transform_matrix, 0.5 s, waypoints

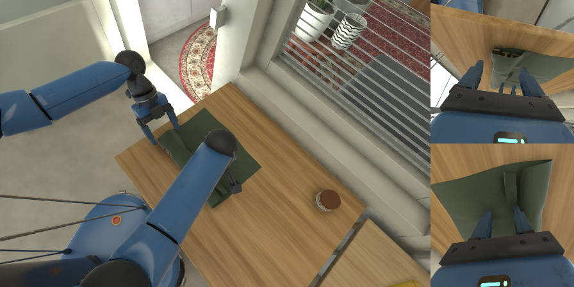R 487 -77 21, 9 0 -100, -100 1 -9, 46. L 430 121 54, 0 -50 -86, 100 0 -1, 79. Base. Camera 293 -200 679, 35 27 -90, 76 -65 9
right matrix: -0.007 -0.996 0.087 0.487 -1.000 0.007 -0.001 -0.077 0.000 -0.087 -0.996 0.021; gripper: 0.046
left matrix: -0.007 1.000 -0.003 0.430 0.864 0.004 -0.503 0.121 -0.503 -0.006 -0.864 0.054; gripper: 0.079
base: 0.000 0.000 0.000

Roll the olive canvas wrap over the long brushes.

left matrix: -0.005 1.000 -0.001 0.431 0.975 0.005 -0.223 0.087 -0.223 -0.002 -0.975 0.048
